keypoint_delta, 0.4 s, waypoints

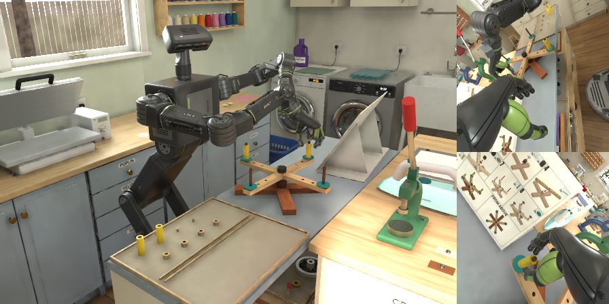R 297 524 1418, 0 100 -1, 98 0 -17, 35, tips 15 22 124, 24 72 125, 7 72 125, -10 40 66, -21 39 59. L 221 458 1671, -1 100 0, 12 0 99, 72, tips 15 -3 124, 21 -90 125, 4 -90 126, -12 -91 121, -28 -93 108. Base. Camera 663, -1 36 93, 100 2 0

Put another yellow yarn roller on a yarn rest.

R494452495505499499496499501t500500500i500500500m500501500r500500500l500501499 L500500500499500496500500504t500500501i500500501m500500500r500500500l500500500 B500500500
